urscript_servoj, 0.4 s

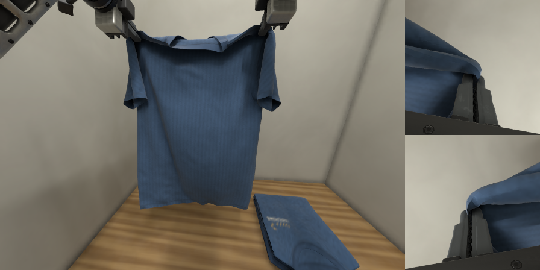R joints 139 20 -92 61 71 -71 -44, 597 -139 784, 96 -4 -27, -27 1 -96, 2. L joints 124 30 -65 62 60 -75 -63, 612 233 778, 96 -4 -26, 26 -1 97, 2. Torso joints 483. Base. Head 3 18. Camera 133 5 620, 95 5 -31, 5 -100 0
servoj([2.4206, 0.3526, -1.5988, 1.0700, 1.2455, -1.2370, -0.7725]) # right
rq_move(249) # right
servoj([2.1583, 0.5279, -1.1295, 1.0866, 1.0489, -1.3045, -1.0953]) # left
rq_move(249) # left
set_torso([0.483])
set_base([0.000, 0.000, 0.0000])
set_head([0.0537, 0.3151])

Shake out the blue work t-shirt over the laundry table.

servoj([2.4100, 0.4571, -1.5912, 1.3111, 1.4071, -1.4461, -0.6810]) # right
rq_move(254) # right
servoj([2.1096, 0.6384, -1.1159, 1.3124, 1.1789, -1.5802, -1.0168]) # left
rq_move(252) # left
set_base([0.000, 0.000, 0.0002])
